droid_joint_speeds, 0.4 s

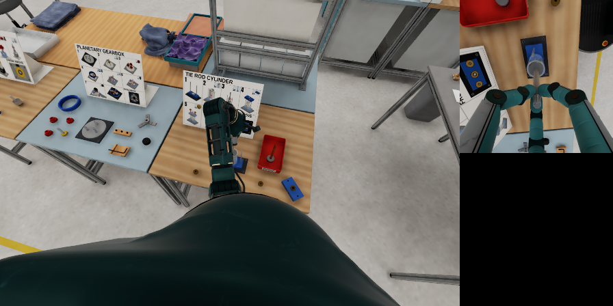R joints -19 26 88 -34 -91 -129, 546 100 1033, 0 0 -100, -77 64 0, 5, tips 0 -10 152, 10 6 152, -10 6 152. Torso joints 842. Base. Camera 95 14 1720, 48 11 -87, 21 -98 0

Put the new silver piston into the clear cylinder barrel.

[0.00, -0.01, -0.04, 0.00, 0.04, 0.03, 0.83, 0.000, 0.000, 0.000, 0.000, 0.000, 0.000, 0.000, 0.000, 0.000, 0.000, 0.000, 0.000, 0.000]
